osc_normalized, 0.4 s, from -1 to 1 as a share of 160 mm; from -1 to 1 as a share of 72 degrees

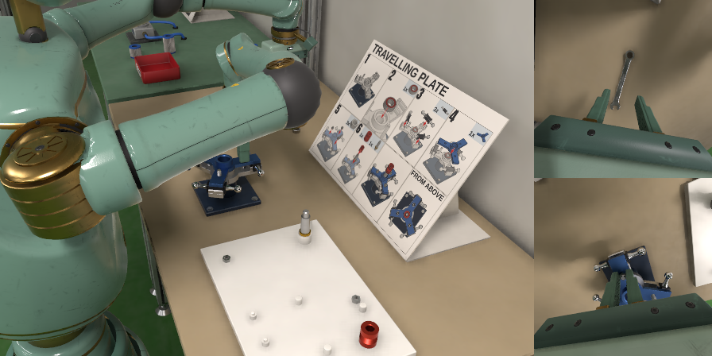R 430 68 84, 1 1 -100, -18 -98 -1, 12. L 646 329 94, 0 -1 -100, -99 -13 0, 44. Base. Camera 107 -796 640, 33 76 -56, 92 -40 0

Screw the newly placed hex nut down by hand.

[-0.006, 0.004, 0.000, -0.003, 0.001, -0.185, 0.84, 0.000, 0.000, 0.000, 0.000, 0.000, 0.000, 0.20, 0.000, 0.000, 0.000]
